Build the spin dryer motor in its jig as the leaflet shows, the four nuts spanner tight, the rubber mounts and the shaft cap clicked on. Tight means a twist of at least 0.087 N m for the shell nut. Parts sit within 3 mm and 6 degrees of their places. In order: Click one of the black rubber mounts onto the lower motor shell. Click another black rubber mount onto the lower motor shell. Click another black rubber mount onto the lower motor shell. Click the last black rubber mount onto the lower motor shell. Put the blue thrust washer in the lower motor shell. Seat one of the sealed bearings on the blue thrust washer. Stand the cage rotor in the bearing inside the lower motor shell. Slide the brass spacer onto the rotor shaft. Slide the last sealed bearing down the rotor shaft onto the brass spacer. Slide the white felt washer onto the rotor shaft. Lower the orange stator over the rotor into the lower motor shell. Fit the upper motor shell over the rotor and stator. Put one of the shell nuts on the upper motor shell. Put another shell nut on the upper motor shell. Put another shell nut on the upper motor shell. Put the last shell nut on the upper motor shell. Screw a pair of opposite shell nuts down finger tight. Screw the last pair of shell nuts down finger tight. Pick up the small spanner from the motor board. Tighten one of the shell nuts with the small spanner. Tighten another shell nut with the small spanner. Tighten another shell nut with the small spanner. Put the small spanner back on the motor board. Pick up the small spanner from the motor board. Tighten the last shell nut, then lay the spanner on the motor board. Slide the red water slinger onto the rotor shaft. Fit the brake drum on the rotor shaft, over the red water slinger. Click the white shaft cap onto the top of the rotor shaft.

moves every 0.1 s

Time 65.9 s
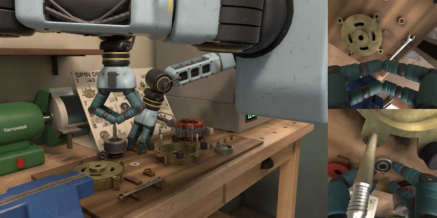C511 R474572474468595507478500402028t518478632i519523631m481517631r481481631e562499492 L470540410500600500600500493000t519507608i519494609m481494609r481507609e447484337

Rm500494500r500505500
Rm500494500r500505500
Rm500494500r500505500
Rt500499500m500494500r500505500
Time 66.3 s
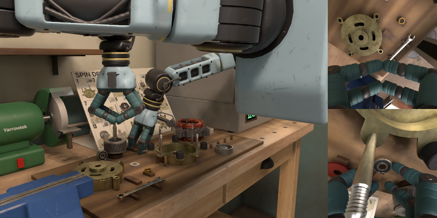C511 R474572473468595507478500402029t518477631i519523631m481510631r481487631e562499492 L470540410500600500600500493000t519507608i519494609m481494609r481507609e447484337

Rm500494500r500505500
Rr500505500
Rr500505500
Rr500505500
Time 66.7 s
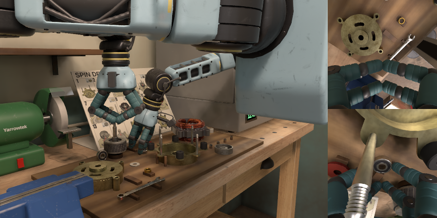C511 R474572473468595507478500402030t518477631i519523631m481506632r481492632e562499492 L470540410500600500600500493000t519507608i519493609m481494609r481507609e447484337

Rt500504499i500493498m500492496r500507497
Rt500509498i500485496m500485492r500513493
Rt500513496i500480493m500479488r500518489
R502500501
R502499500501500500500i500481493
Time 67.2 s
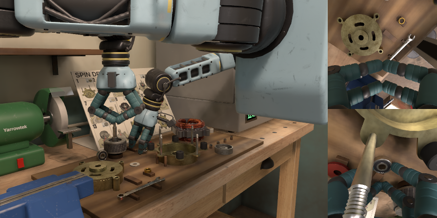C511 R474572473468595507478500402025t518479630i519521630m481504631r481494630e562499492 L470540410500600500600500493000t519507608i519494609m481494609r481507609e447484337

R502497500
R502494500e498495500
R502491500m500481490r500517491e499493501
R501490501t500503499i500492497m500484492r500514493
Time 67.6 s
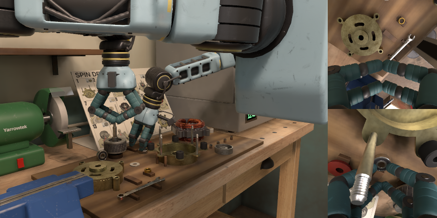C511 R475570473469595508478501402013t518484629i519513628m481504631r481494630e562498493 L470540410500600500600500493000t519507608i519494609m481494609r481507609e447483337

R501487500t500505499i500491497m500483491r500515492
R501486500t500502500i500496499m500488494r500510495
R502487499t500500501i500499500m500490495r500508496 L502499500
R501489499
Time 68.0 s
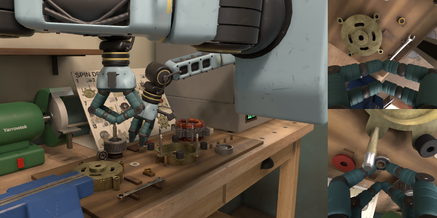C511 R475566474468595508478501402013t518483630i519513628m481504631r481493631e563496493 L470540410500600500600500493000t519507608i519494609m481494609r481507609e447484337

Ri500499500
R501496500t500503499i500497499r500512495
Rt500504499i500495499m500488494r500514495
Rt500502501i500501503m500499500r500503500
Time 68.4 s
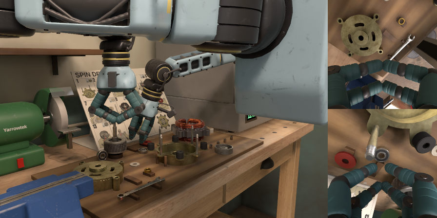C511 R475565474469595507478500402009t518485629i519511628m481504631r481493631e563495493 L470540410500600500600500493000t519507608i519494609m481494609r481507609e447484337

Ri500502503m500499500r500503500
Rt500501502i500501503m500499500
Rt500503501i500498501
Rt500504500i500496500
R501501500t500494500i500508500m500513499r500488499
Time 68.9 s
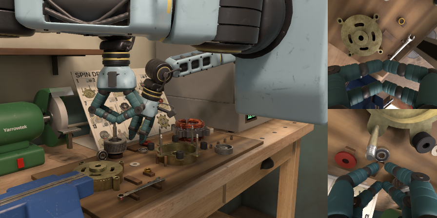C511 R475564474468595507478500402005t518488631i519510631m481506632r481493632e563495493 L470540410500600500600500493000t519507608i519494609m481494609r481507609e447484337

R502506500i500509500
R502512501
R502515501
R502514500 Li500501499
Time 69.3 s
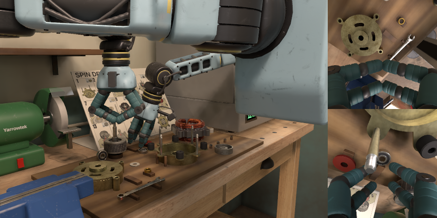C511 R475568474469595507478501402021t518481631i519519631m481518631r481482631e563497493 L470540410500600500600500493000t519507608i519494609m481494609r481507609e447484337

hold
hold
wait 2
R501500500
Rt500504500i500497500m500496500r500503500 Li500502499
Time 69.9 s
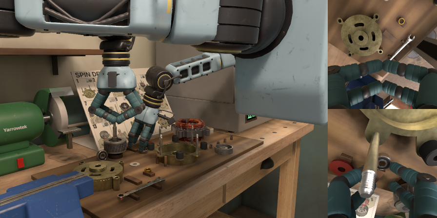C511 R475570474468595507478501402022t518481631i519519631m481519631r481481631e563498493 L470540410500600500600500493000t519507608i519493609m481494609r481507609e447484337

R501499500499500500500t500505500i500495500m500495500r500505500
Rt500505500m500495500
Rt500505500i500495500m500495500r500505500
R501500500t500505500i500495500m500495500r500505500
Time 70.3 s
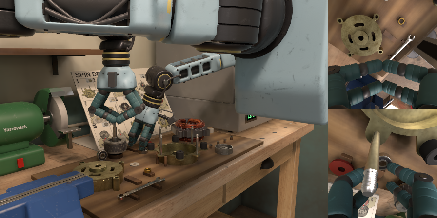C511 R475570474469595507478500402013t518486631i519515631m481514631r481486631e563498493 L470540410500600500600500493000t519507608i519493609m481494609r481507609e447484337

R501501500t500501500i500499500m500495500r500505500
Ri500500499m500495500r500505500
Rm500495500r500505500
Rm500495500r500505500
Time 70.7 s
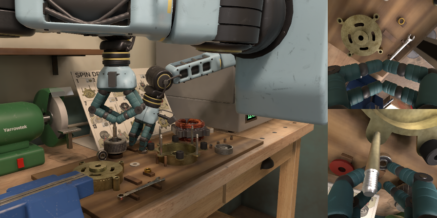C511 R475570474469595507478500402013t518486632i519516631m481508631r481491631e563498493 L470540410500600500600500493000t519507608i519493609m481494609r481507609e447484337

Rt500501500i500499500m500498500r500503500
Rt500505498i500494498m500495497r500504497
Rt500508497i500489496m500491495r500509495
Rt500510496i500486495m500488494r500511494
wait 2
R501500499
R501499499
R501498499
R501497499t500508497i500488496m500491496r500509496
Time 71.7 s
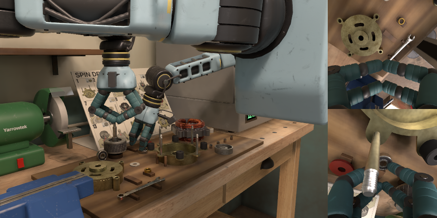C511 R475570474469595507478500402012t518487631i519516631m481505630r481494630e563498493 L470540410500600500600500493000t519507608i519493609m481494609r481507609e447484337

R501496500t500505498i500491497m500495498r500505498
R501496500i500493497m500497498r500503498
R501496500
hold
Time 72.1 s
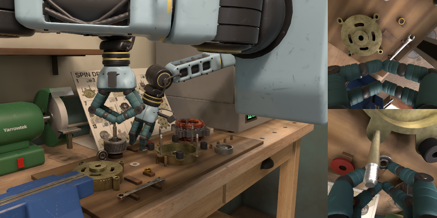C511 R475569474469595507478500402013t518487631i519516631m481506630r481493630e563497493 L470540410500600500600500493000t519507608i519493609m481494609r481507609e447484337

hold
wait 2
R502499499
hold
hold
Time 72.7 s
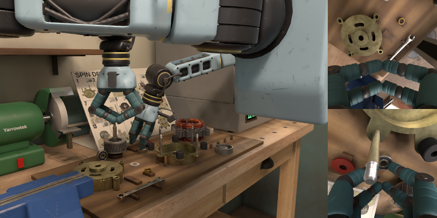C511 R475569474469595507478500402013t518488631i519517631m481506630r481493630e563497493 L470540410500600500600500493000t519507608i519493609m481494609r481507609e447484337

hold
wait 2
R501492500
R502483499
R506468497
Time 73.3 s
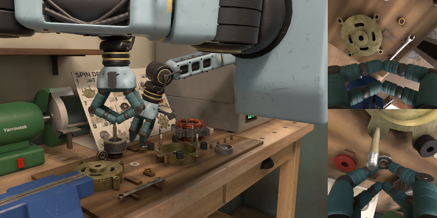C511 R475565474468595507478500402013t518488631i519517631m481506630r481493630e563496494 L470540410500600500600500493000t519507608i519493609m481494609r481507609e447484337

R511457495
R518449491i500492497m500495498r500505498
R525448487t500506498i500490497m500494498r500506498
R531459484500500500500i500489496m500493497r500507497e521479509 Le500500502
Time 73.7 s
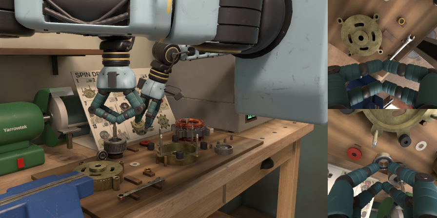C511 R481548471468594507478500402012t518488631i519516631m481506630r481493630e568489496 L470540410500600500600500493000t519507608i519493609m481494609r481507609e447484337

R536476482t500507497i500488496m500492496r500508497e521486508
R541500479t500508497i500486495m500490496r500510496e523496508
R544521478t500509496i500485494m500489495r500511495 Lm500501499
R541537479500500500500
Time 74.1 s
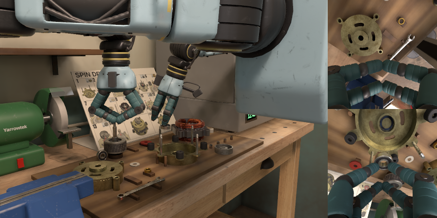C511 R495549464467594507478500402012t518488631i519516631m481505630r481494630e576487499 L470540410500600500600500493000t519507608i519493609m481493609r481507609e447484337

R533544483
R522542488t500508497i500487495m500491496r500509496
R512536494t500505498i500491497m500495498r500505498
R505522497t500506498i500490496m500494497r500506497
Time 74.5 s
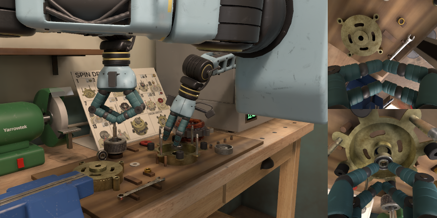C511 R502563460467594507478500402012t518488631i519516631m481506630r481494630e580494500 L470540410500600500600500493000t519507608i519493609m481493609r481506609e447484337

Rt500505498i500491497m500495498r500505498
R501502499t500506498i500490497m500494497r500506497
Rt500504499i500492498m500496499r500504499
Lm500502499
R501500500m500496498
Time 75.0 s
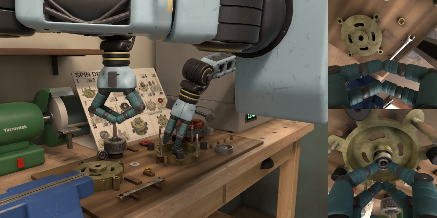C511 R502564460467594507478500402012t518487631i519516631m481506631r481493630e580495500 L470540410500600500600500493000t519507608i519493609m481493609r481506609e447484337

Rr500504498
R502500501
R502501501
R502503500
R501505500
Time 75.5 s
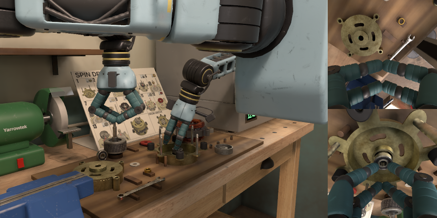C511 R502565461467594507478500402012t518487631i519516632m481506630r481493630e580495500 L470540410500600500600500493000t519507608i519493609m481493609r481506609e447484337

R501506499
R501505500
R501505500e497500499
hold
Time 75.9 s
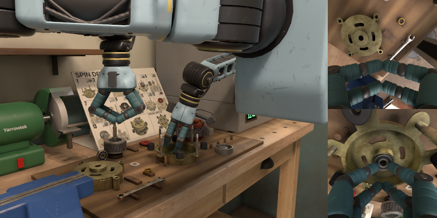C511 R502567460468594507478500402010t518488631i519514631m481506630r481493630e580496500 L470540410500600500600500493000t519507608i519493609m481493609r481506609e447484337

hold
Rt500504499i500497499m500495498r500505498
Rt500505498i500496498m500492497r500508497
Rt500504498i500495498m500491496r500509496
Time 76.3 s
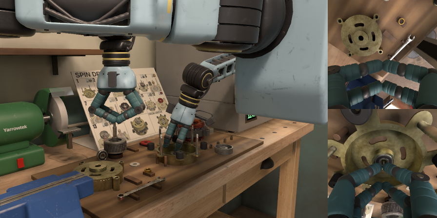C511 R502568461468594507478500402000t518492630i519508629m481506630r481493630e580496500 L470540410500600500600500493000t519507608i519493609m481493609r481506609e447484337

Rt500502501i500500502m500498501r500502501
Rt500497502i500505503m500503501r500497501
R501499500t500488501i500512502m500513500r500487500
R501498499t500488501r500488500
R501494499
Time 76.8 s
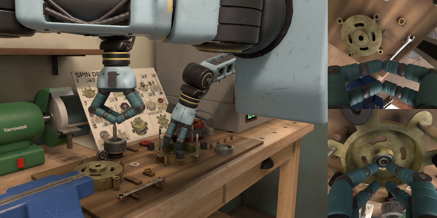C511 R502567461467594507478500402015t518484631i519516631m481514631r481485631e580496500 L470540410500600500600500493000t519507608i519493609m481493609r481506609e447484337

R501488499m500505500
R499477500500499500500
R496465500500498499500
R486457501500495497500
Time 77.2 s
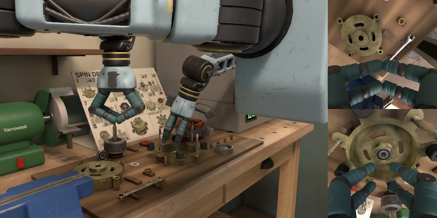C511 R501561461468594507479500402022t518481631i519519631m481519631r481481631e580493500 L470540410500600500600500493000t519507608i519493609m481493609r481506609e447484337

R474456501499491494500
R461461502499487491500
R452468502499484489500
R447474503499482488500
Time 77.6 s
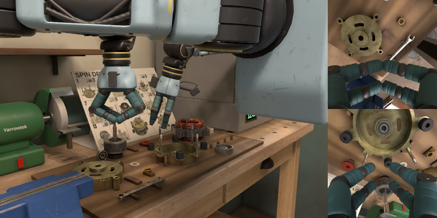C511 R490547462476597502492500400022t518481631i519519631m481519631r481481631e569487497 L470540410500600500600500493000t519507608i519493609m481493609r481506609e447484337

R446478502500481488500
R447481502501481489500
R449485502502482490500
R455496501502484491500
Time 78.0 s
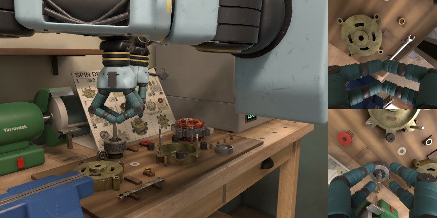C511 R471541462491600498515500401022t518481631i519519631m481519631r481481631e550484485 L470540410500600500600500493000t519507608i519493609m481493609r481506609e447484337

R462510501502487493500
R473527501502490495500
R483541502502494497500
R491544502502496499500
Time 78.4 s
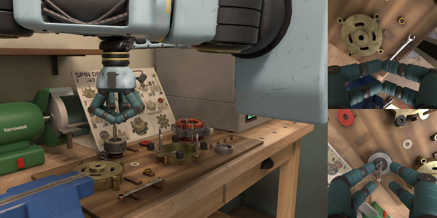C511 R460547462500600498528498404022t518481631i519519631m481519631r481481631e537488470 L470540410500600500600500493000t519507608i519493609m481493609r481506609e447484337

R496539502
R500526501502499501500
R501514501
hold
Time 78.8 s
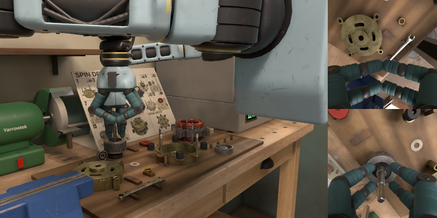C511 R459558463500600499530499405022t518481631i519519631m481519631r481481631e535493466 L470540410500600500600500493000t519507608i519493609m481493609r481506609e447484337

hold
hold
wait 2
R503499500
R504499501
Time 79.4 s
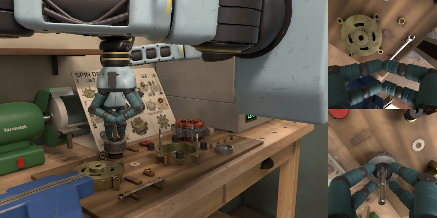C511 R458558463500600500530500405022t518481631i519519631m481519631r481481631e535493466 L470540410500600500600500493000t519507608i519493609m481493609r481506609e447484337

hold
hold
hold
R501504499t500498500i500502500m500502500r500498500
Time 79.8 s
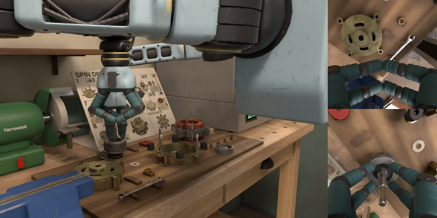C511 R459558463500600500530500405022t518481631i519519631m481519631r481481631e535493467 L470540410500600500600500493000t519507608i519493609m481493609r481506609e447484337

R500508499t500486500i500514500m500514500r500487500
R501511499t500479500i500521500m500521500r500479500
R501512500i500518500
R502512500500500500500
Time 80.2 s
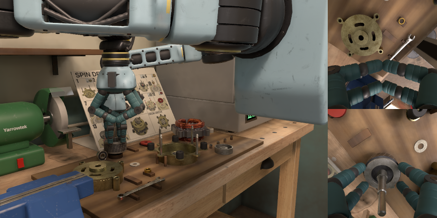C511 R458562463500600500530500405056t518463632i519536631m481535631r481465632e535495465 L470540410500600500600500493000t519507608i519493609m481493609r481506609e447484337

R502511500
R502508499
hold
hold
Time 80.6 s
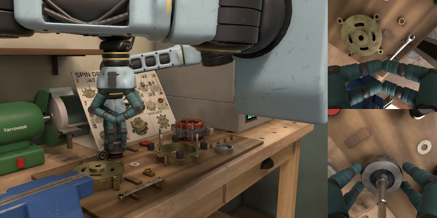C511 R458565463500600500530500405063t518460631i519540631m481540631r481460631e534497464 L470540410500600500600500493000t519507608i519493609m481493609r481506609e447484337

hold
R502498501t500504500i500495500m500495500r500504500
hold
Rt500505500i500495500m500495500r500504500
Rt500505500i500499500m500495500r500505500
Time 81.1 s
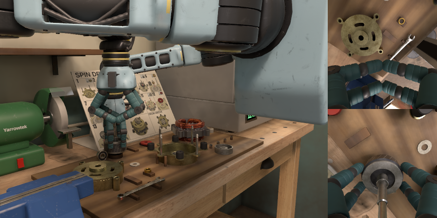C511 R458565463500600500530500405057t519464632i519537631m481536631r481464632e534496464 L470540410500600500600500493000t519507608i519493609m481493609r481506609e447484337

Rt501500500m500499500r500505500
Rt500501500i500498500m500498500r500501500
Rt500510498i500484497m500484497r500514497
Rt500520495i500470492m500470492r500528492
Rt500525493i500462487m500462487r500537487
R503498499r500536488
R503492499
R503485499500500501500
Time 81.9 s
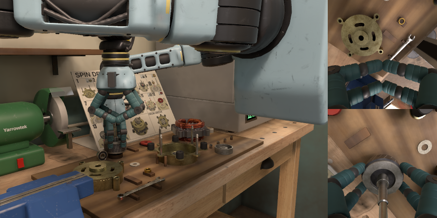C511 R458565463500600500530500405052t519467631i519535631m481534631r481466631e534496464 L470540410500600500600500493000t519507608i519493609m481493609r481506609e447484337

R504471499
R509461499
R519454499
R532456498
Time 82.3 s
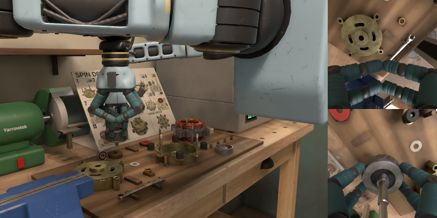C511 R460554463499600500530500405052t519467631i519535631m481534631r481466631e537491471 L470540410500600500600500493000t519507608i519493609m481493609r481506609e447484337

R545462497
R554468495
R559472495
R561476494e542485533
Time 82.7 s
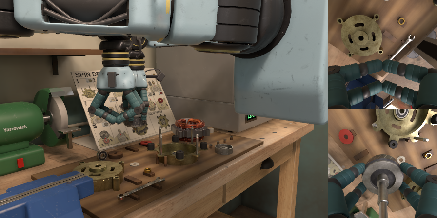C511 R476543462498600501530501405052t519467631i519535631m481534631r481466631e550484485 L470540410500600500600500493000t519507608i519493609m481493609r481506609e447484337

R561485494e543489529 Lm500501499
R560495494
R554511495
R547524496
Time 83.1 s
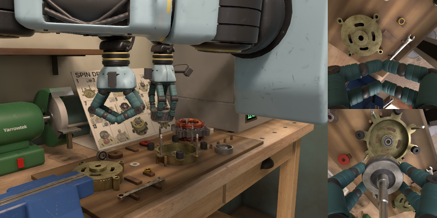C511 R496541460498600500530501405052t519467631i519535631m481534631r481466631e565482495 L470540410500600500600500493000t519507608i519493609m481493609r481506609e447484337

R534537497
R523543497
R513540498 Lm500502499
R507531498
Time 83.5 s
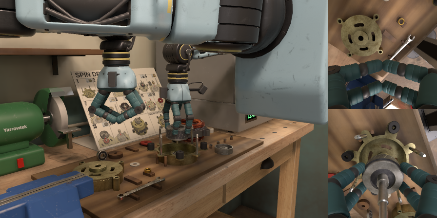C511 R505555459499600500530500405052t519467631i519535631m481534631r481466631e571488498 L470540410500600500600500493000t519507608i519493609m481493609r481506609e447484337

R503517499
hold
R501499499
hold
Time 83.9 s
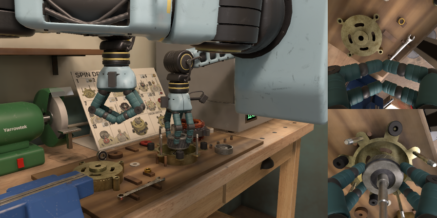C511 R506560459500600500530500405052t519467631i519535631m481534631r481466631e571491498 L470540410500600500600500493000t519507608i519493609m481493609r481506609e447484337

hold
hold
hold
R500497499
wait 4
Ri501463487m501463487r501535488
R500498500i501463487m501463487r501535488
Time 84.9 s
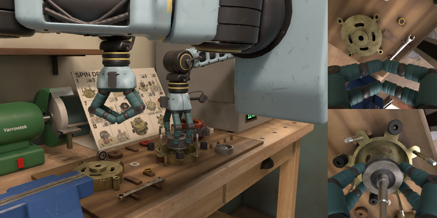C511 R506560459500600500530500405052t519467631i519535631m481534631r481466631e571491497 L470540410500600500600500493000t519507608i519493609m481493609r481506609e447484337

R500499500i501463487m501463487r501535488
R500502500i501463487m501463487r501535488
R501503499i501463487m501463487r501535488
R501504499i501463487m501463487r501535488
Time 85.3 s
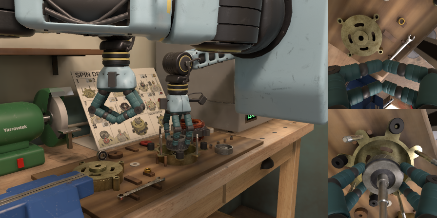C511 R505562459500600500530500405052t519467631i519535631m481534631r481466631e570491497 L470540410500600500600500493000t519507608i519493609m481493609r481506609e447484337

R502504499i501463487m501463487r501535488
R502504499i501463487m501463487r501535488
R501504499i501463487m501463487r502535488
R501503499i502463487m502463487r502535488
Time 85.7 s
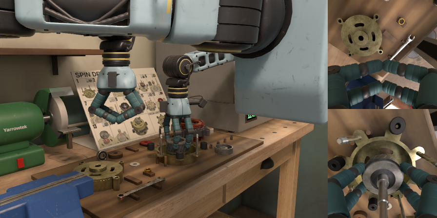C511 R505564459500600500530500405052t519467631i519535631m481534631r481466631e570492497 L470540410500600500600500493000t519507608i519493609m481493609r481506609e447484337

Ri502463487m502463487r502535488
Ri502463487m502463487r502535488
R501501500i502463487m502463487r502535488
Ri502463487m502463487r502535488
Ri502463487m502463487r502535488
R501503499t499517496i501471492m501472492r501527493 L501500500m500501499r500499499
R501502499501500499500t500506500i501490499m501490499r501509499 L503504503501500500500t500504501i500497500m500496500r500504500
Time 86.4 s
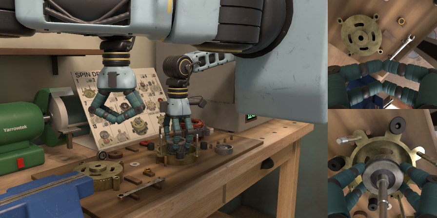C511 R505564459500600500530500405052t519467631i519535631m481534631r481466631e570492497 L470540410500600500600500493000t519507608i519493609m481493609r481506609e447484337

R501500500t500499500i500501500m500501500r500499500 L506509506503500500500t500510501i500488501m500486501r500514501
R502496500t500497500i500503500m500503500r500497500 L510517512505500500500t500513501i500484501m500481501r500519501
R503490502t500496500i500505500m500505500r500496500 L513524517508500500500t500514500i500485500m500483500r500517500
R508480505t500495500i500505500m500505500r500495500 L518532523511500499500m500490500
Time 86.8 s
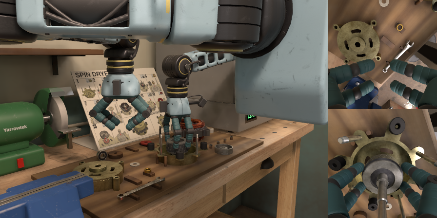C511 R505563459500600501530500405058t519463631i519538631m481537631r481463631e570492497 L472545414500600505600500493023t518519610i519480610m481477610r481522610e447486339

R515472511m500504500 L522538527513500499500i500495500m500496500r500504500
R526470519t500498500i500501500m500502500r500498500 L523542529514500499500m500499500r500501500
R535472527e543484511 L524543530514500499500
R541476532e551487510 L523541529514500499500m500499500r500500499
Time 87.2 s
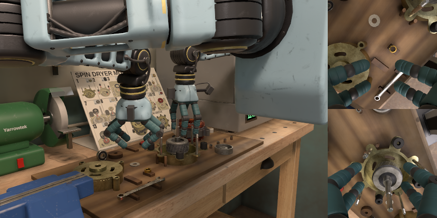C511 R512554465500600501530501405065t519460631i519541631m481541631r481460631e579487500 L479559424501598519600500493033t518524609i519475609m481475609r481525610e447493345

R544478535e557489507 L521537526513500499500m500500499
R546478535e557491502 L517530521512500499500m500500499
R545478535 L513523515509500499500m500501500r500500501e503515508
R543479533 L508513508506500500500r500500501
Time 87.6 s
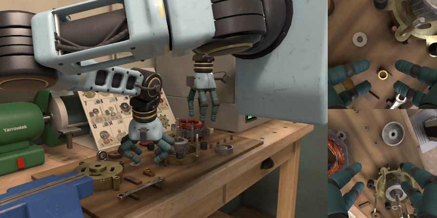C511 R527546477499600501530501405065t519460631i519541631m481541631r481460631e600484502 L485570433502595532600500493033t518524609i519475609m481475609r481525609e448501350

R540481530 L503506503
R533486524
R525489519
R514493511
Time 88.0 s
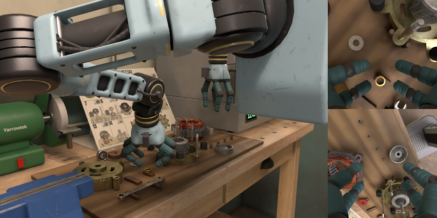C511 R539541487500600500530500405065t519460631i519541631m481541631r481460631e615483499 L486572434502594534600500493033t518524609i519475609m481476609r481525610e448501351

hold
R502499500
R501499499
hold
Lt500495500i500505500m500505500r500496500
